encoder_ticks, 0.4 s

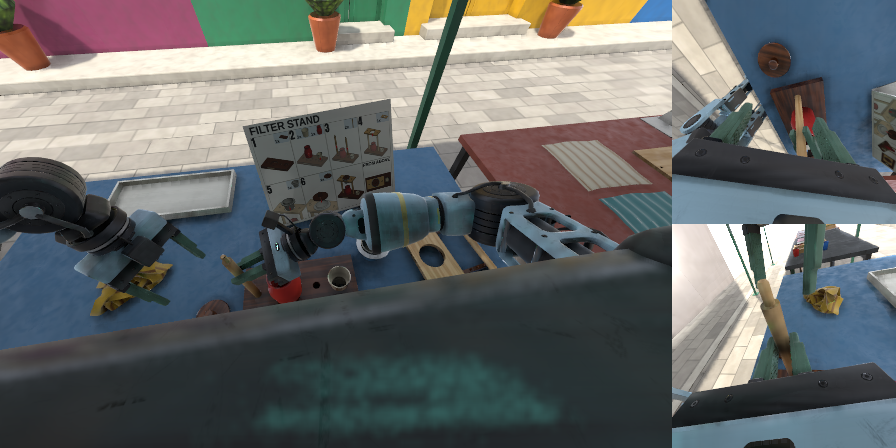R joints 78 20 -94 103 111 -19 127, 330 157 159, -17 93 -32, 98 19 0, 17. L joints 110 69 -100 130 -79 76 119, 325 247 201, -13 -24 -96, 87 -50 1, 85. Torso joints 485. Base. Camera 125 -12 596, 56 -9 -83, -16 -99 0
2936,2272,976,3216,3311,1833,3496,17,3298,2828,907,3527,1148,2914,3402,85,485,0,0,2048

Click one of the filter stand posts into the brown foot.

2929,2269,965,3205,3302,1839,3496,0,3299,2828,908,3526,1149,2915,3400,85,484,0,0,2048
